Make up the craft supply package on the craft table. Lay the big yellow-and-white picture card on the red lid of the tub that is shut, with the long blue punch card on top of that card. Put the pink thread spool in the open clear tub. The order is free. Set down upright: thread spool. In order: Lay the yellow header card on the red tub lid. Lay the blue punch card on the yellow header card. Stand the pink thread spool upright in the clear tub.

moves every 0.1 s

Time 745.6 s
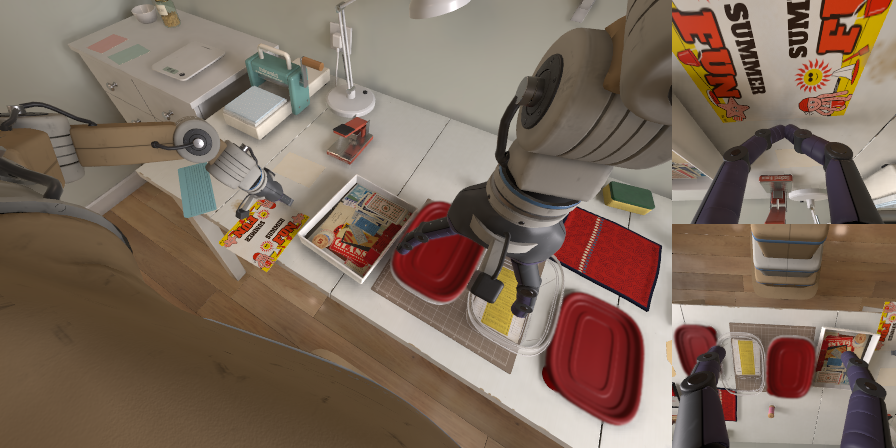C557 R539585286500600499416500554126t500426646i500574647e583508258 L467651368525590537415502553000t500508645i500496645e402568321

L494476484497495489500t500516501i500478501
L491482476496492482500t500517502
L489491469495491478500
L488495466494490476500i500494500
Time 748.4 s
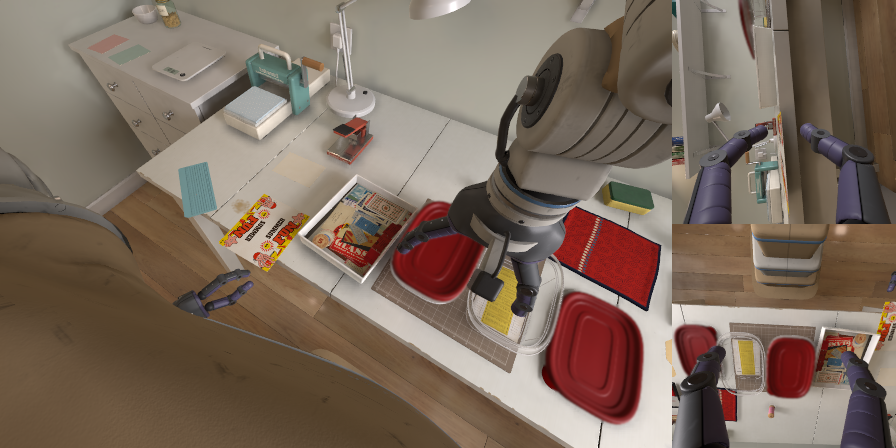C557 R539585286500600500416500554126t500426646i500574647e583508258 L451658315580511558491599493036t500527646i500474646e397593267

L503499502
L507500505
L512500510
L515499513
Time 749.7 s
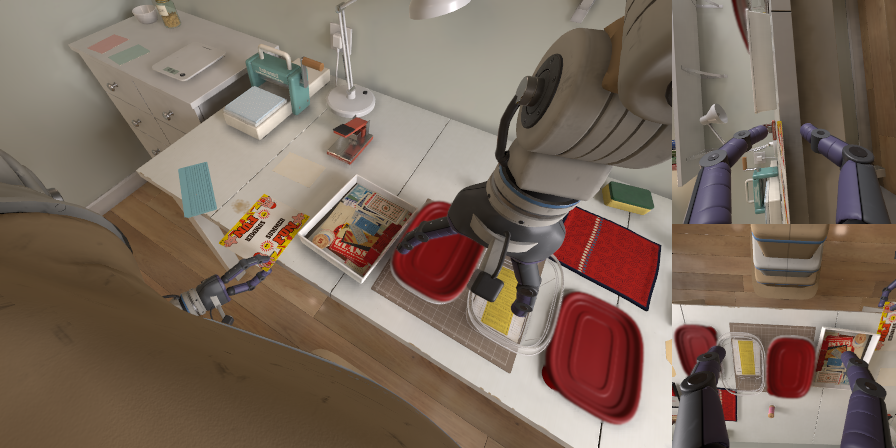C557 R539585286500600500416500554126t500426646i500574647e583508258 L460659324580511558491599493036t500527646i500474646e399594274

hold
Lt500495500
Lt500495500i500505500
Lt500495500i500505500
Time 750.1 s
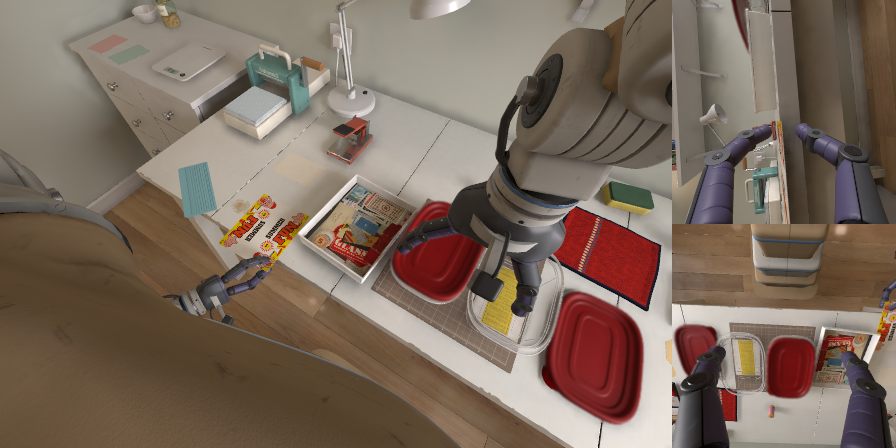C557 R539585286500600500416500554126t500426646i500574647e583508258 L460659324580511558491599493025t500521646i500479646e399594274

Lt500495500
Lt500495500i500505500
Lt500495500i500505500
Lt500495500i500505500
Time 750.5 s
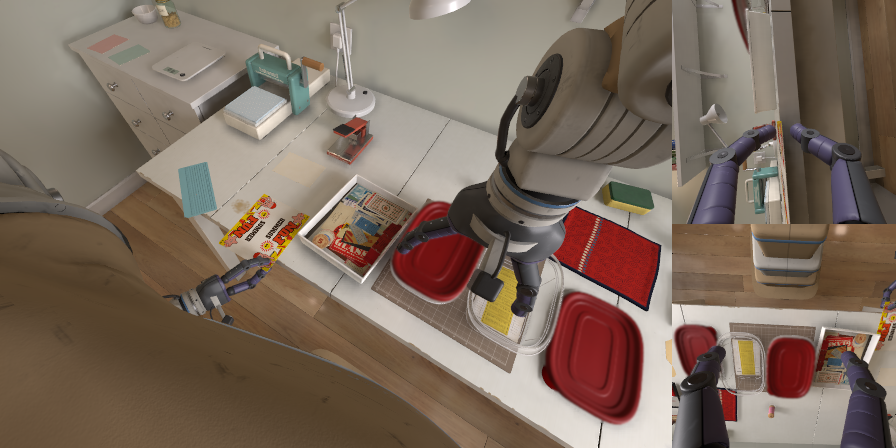C557 R539585286500600500416500554126t500426646i500574647e583508258 L460659324580511558491599493015t500515646i500484646e399594274

Lt500495500i500505500
Lt500495500i500505500
Lt500495500i500505500
Lt500495500i500505500
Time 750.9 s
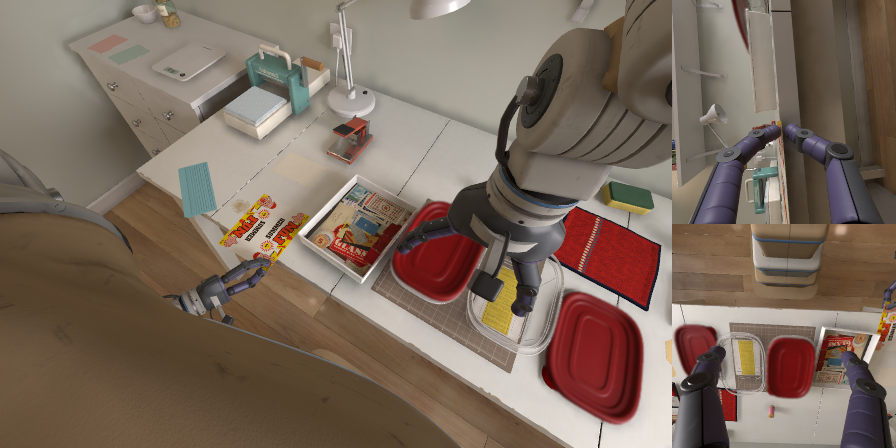C557 R539585286500600500416500554126t500426646i500574647e583508258 L460659324580511558491599493002t500508646i500490647e399594274

Li500505500
Lt500499499i500502499
Lt500491495i500514493
Lt500483490i500525485
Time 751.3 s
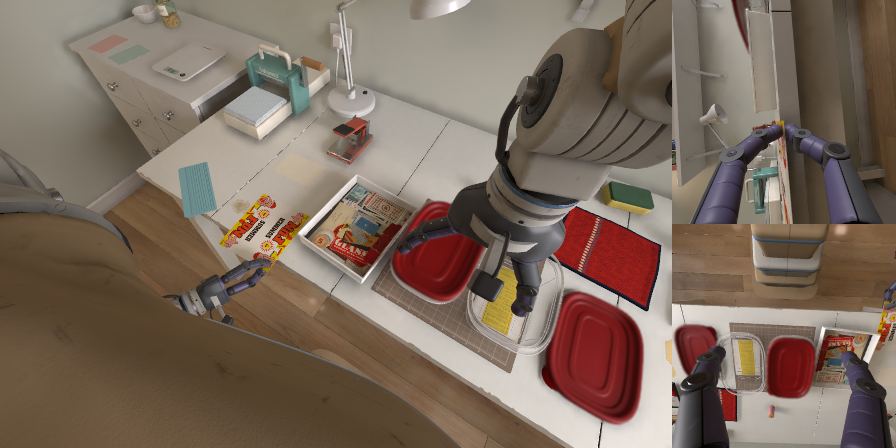C557 R539585286500600500416500554126t500426646i500574647e583508258 L460659324580511558491599493000t500506646i500492647e399594274

Lt500478487i500532479
Li500531480
L500498499
L500493499
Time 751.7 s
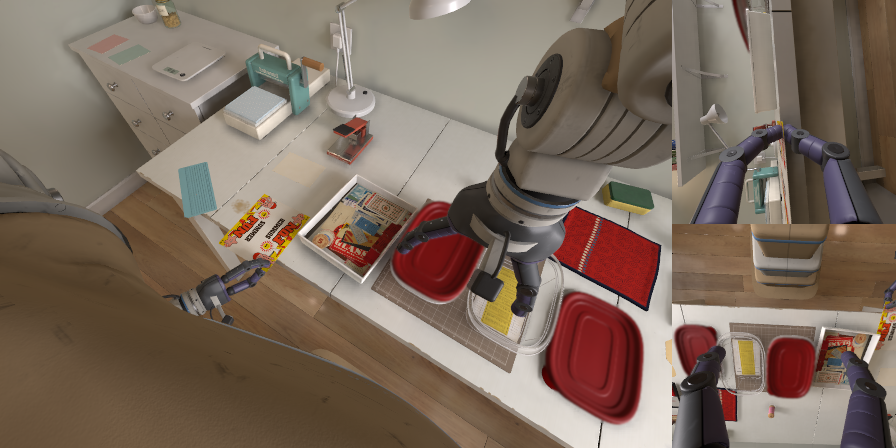C557 R539585286500600500416500554126t500426646i500574647e583508258 L460659324580511558491599493000t500504645i500493646e399594275

L500487498
L499479498
L499473498
L498470498
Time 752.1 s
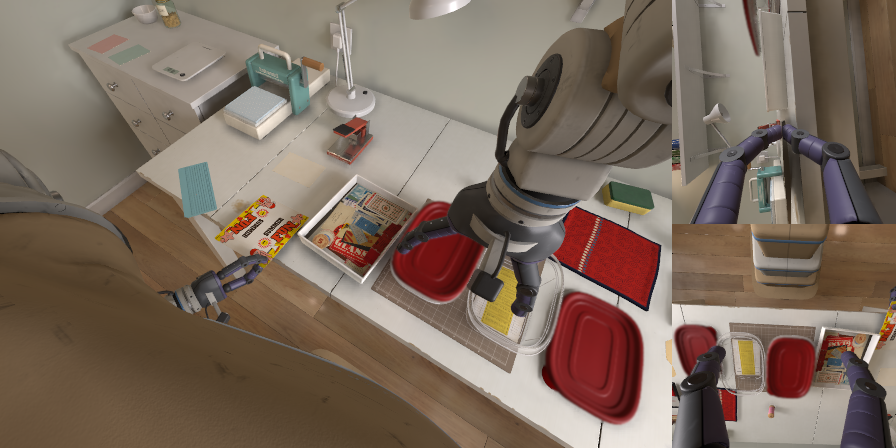C557 R539585286500600500416500554126t500426646i500574647e583508258 L460652324580512558491599493000t500504645i500493646e392588278

L499470498
L500475498
L500482499
L500490499
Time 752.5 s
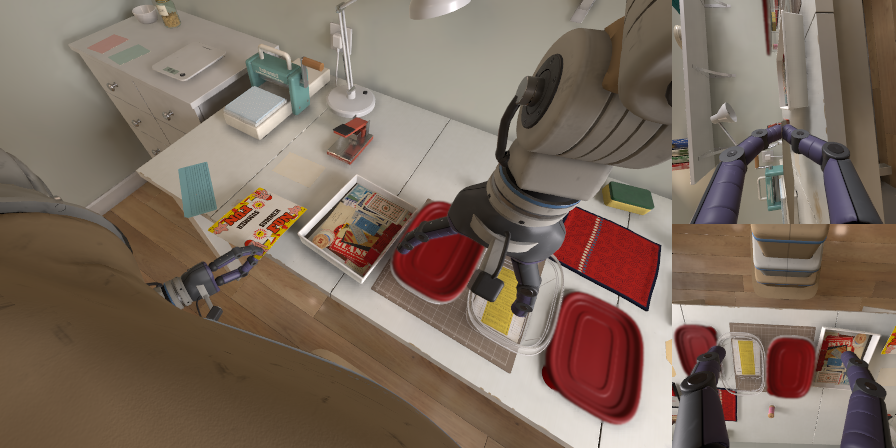C557 R539585286500600500416500554126t500426646i500574647e583508258 L459643324580512558491599493000t500504645i500493646e387580282

hold
hold
hold
L503489498502501497500
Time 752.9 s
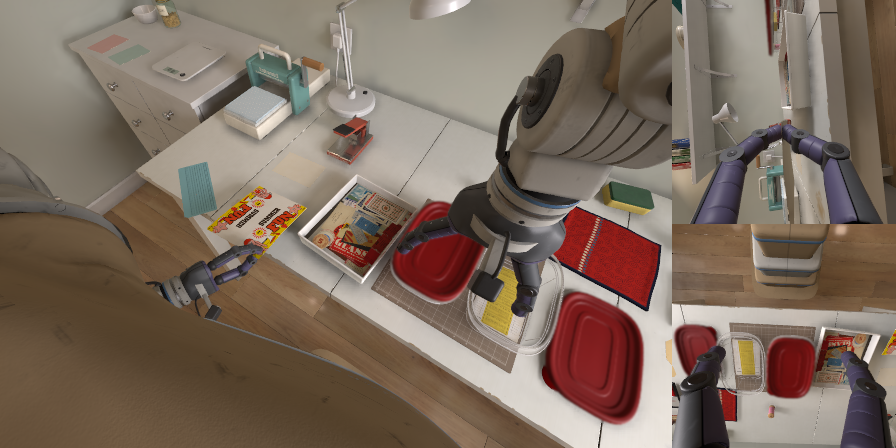C557 R539585286500600500416500554126t500426646i500574647e583508258 L459642324580511558491599493000t500504645i500493646e386580282

L507479497503502495500
L516470493504504494500
L526467489505506493500
L536475485504508495500
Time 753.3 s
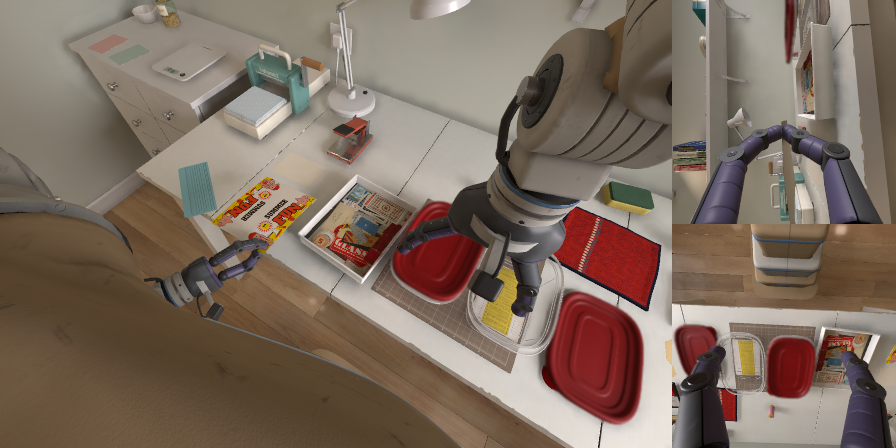C557 R539585286500600500416500554126t500426646i500574647e583508258 L466631322584502554499600498000t500504645i500493646e385578284

L543488483502510497500
L548496481501511498500e512512513
L549497481500511499500
L549498481500511500500
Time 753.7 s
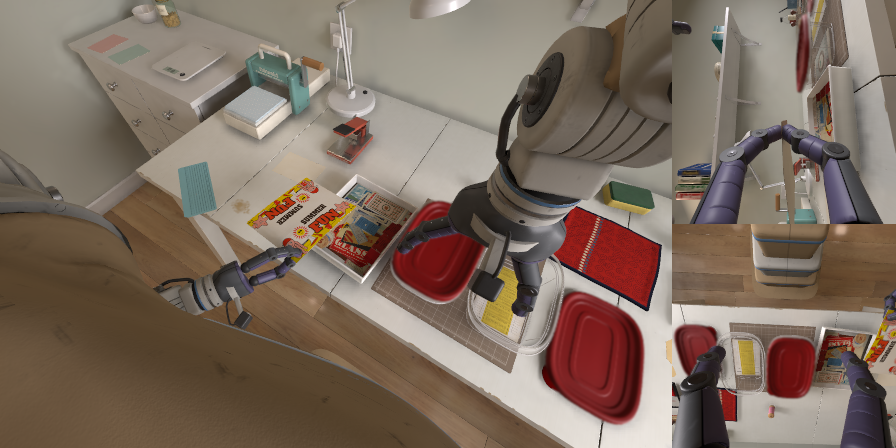C557 R539585286500600500416500554126t500426646i500574647e583508258 L485628315590498543502600500000t500504645i500493646e389582288

L549497481500511500500
L548497483500511499500
L550497483500511500500
L551498483501512500500
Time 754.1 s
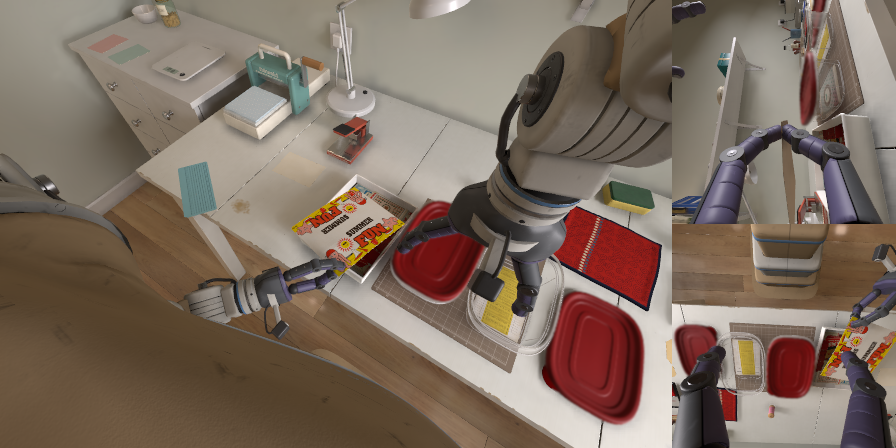C557 R539584286500600500416500554126t500426646i500574647e583508258 L505627307595497530504600500000t500504645i500493646e397589291

L551497483501512500500
L551497483500511500500
L551497483500511500500e535516513
L549502484500510500500
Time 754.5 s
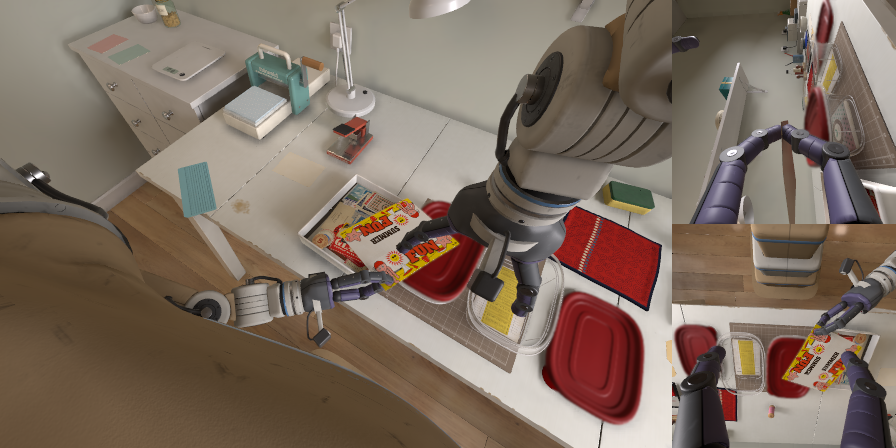C557 R539585286500600500416500554126t500426646i500574647e582508258 L526626300599495515505600500000t500504645i500494646e410597295

L542509487500508501500
L530518491500505501500
L518524494
L508523496
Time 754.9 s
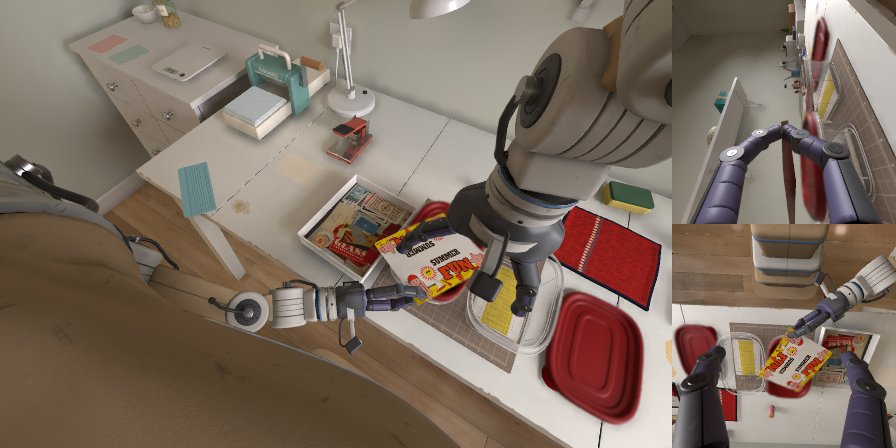C557 R539585286500600500416500554126t500426646i500574647e582508258 L538631297600495507505600500000t500504645i500494646e422603294

L503518498
L500511500
L500507500
L500503499
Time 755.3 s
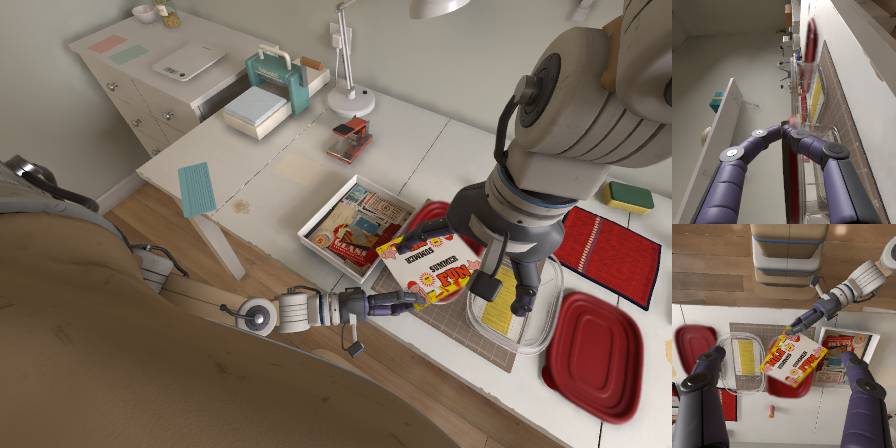C557 R539585286500600500416500554126t500426646i500574647e582508258 L540639297600495507505600500000t500504645i500494646e425604292

hold
L500499499
hold
Lt500485492i500524486
Lt500495497i500509496
Lt500501500i500499500
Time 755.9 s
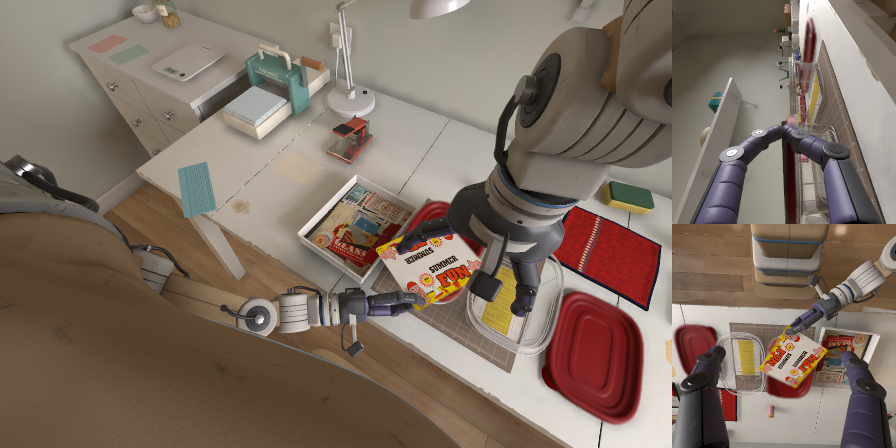C557 R539585286500600500416500554126t500426646i500574647e582508258 L540639297600495507505600499000t500505645i500493646e425604292

Lt500503500i500497500
Lt500504500i500495500
Lt500516500i500486500
hold
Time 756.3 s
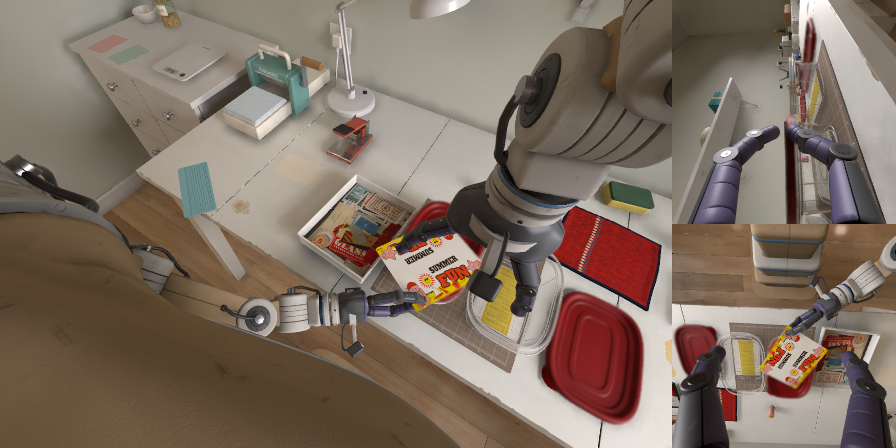C557 R539585286500600500416500554126t500426646i500574647e582508258 L540639297600495507505600499014t500515645i500485646e425604292

Lt500511501i500491501
hold
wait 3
L495499496t500505500i500495500
L489499492
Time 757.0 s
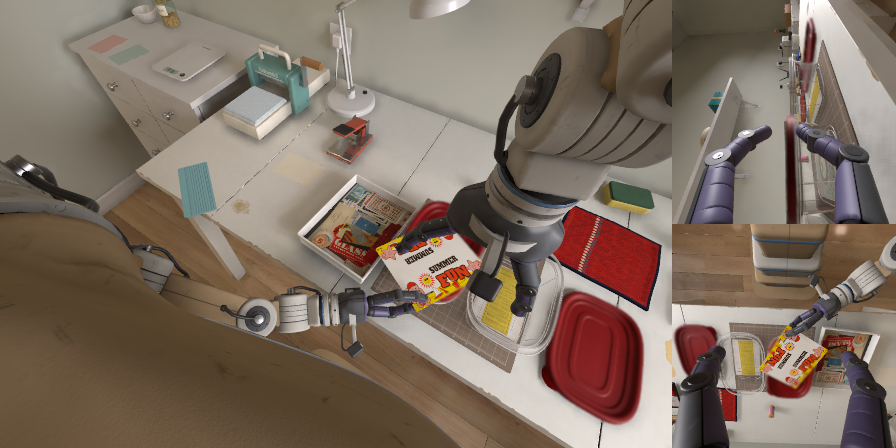C557 R539585286500600500416500554126t500426646i500574647e582508258 L539639296600495507505600500028t500522646i500478647e425604292

L479500488
L471500488500499500500
L462501492500495500500
L457501500500491500500
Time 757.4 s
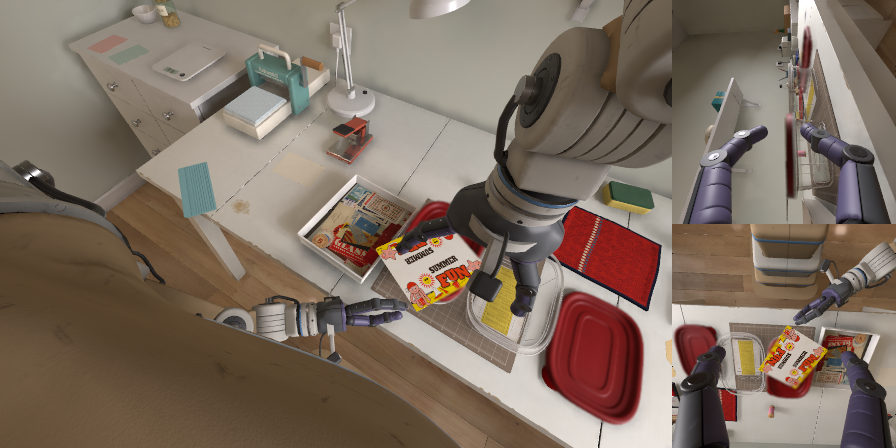C557 R539585286500600500416500554126t500426646i500574647e582508258 L527640293599496510504600499037t500527646i500474647e415602289

L452502507499488500500
L449503513499486500500
L448504516500485501500e476489483
L450505518500484501500e481490482
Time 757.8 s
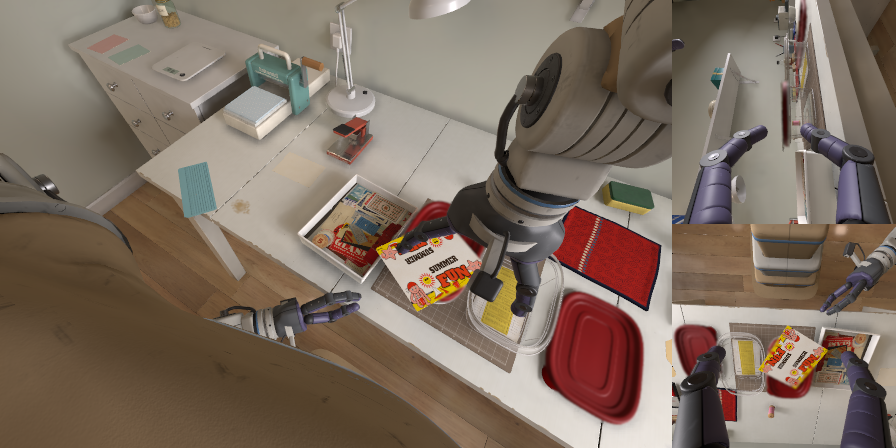C557 R539585286500600500416500554126t500426646i500574647e582508258 L507642298596498528503600499037t500527646i500474647e404597282

L450504519499483500500e483491479
L449504519499483500500
L450503519500483500500
L451503519500483501500
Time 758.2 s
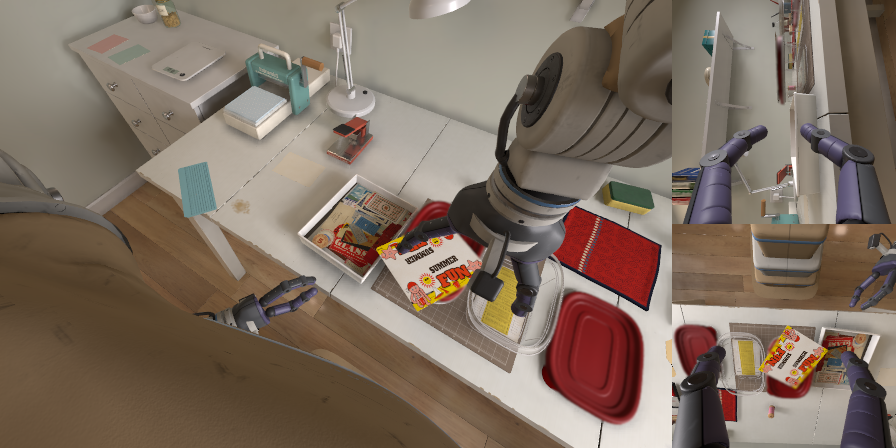C557 R539585286500600500416500554126t500426646i500574647e583508258 L488643305589499545502600498037t500527646i500474647e397593274

L451505520499483501500
L452506521499484500500
L453507521500483500500
L453508522500483501500
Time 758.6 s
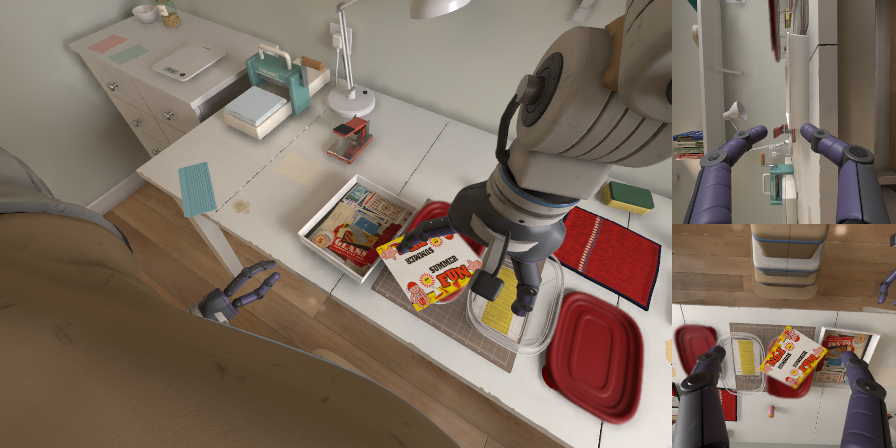C557 R539585286500600500416500554126t500426646i500574647e583508258 L465646316575501566501600498037t500527646i500474647e395591266

L454508522499483501500
L452508524499483501500
L453508524499483501500
L455508525499483501500e511507494
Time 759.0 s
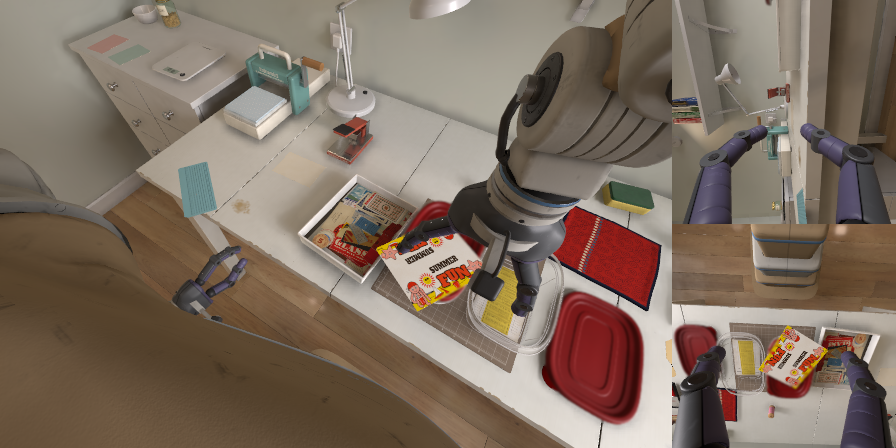C557 R539585286500600500416500554126t500426646i500574647e583508259 L445650326559503581500600497037t500527646i500474647e397592260

L454508524499483501500e512509497
L453508524499483501500
L453509523499483501500
L452509524499482500500
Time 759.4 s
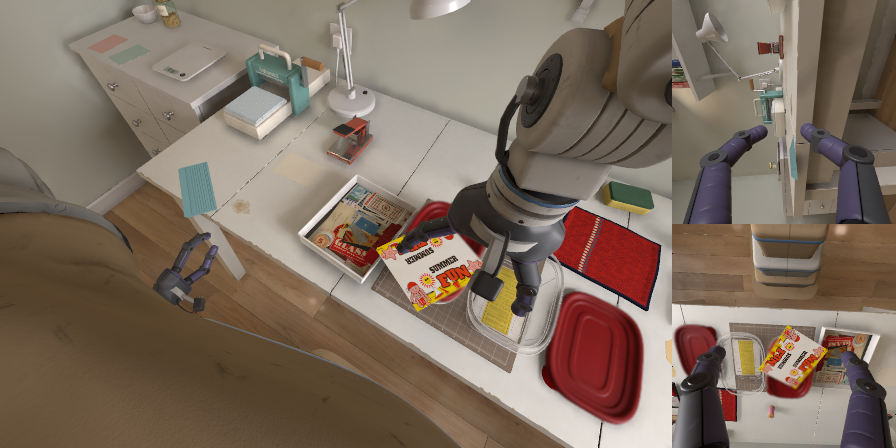C557 R539585286500600500416500554126t500426646i500574647e583508259 L425654337539504592499600496037t500527646i500474647e402595259

L453508523499483500500
L455508522499484501500
L463507518499486501500
L472507513499489500500
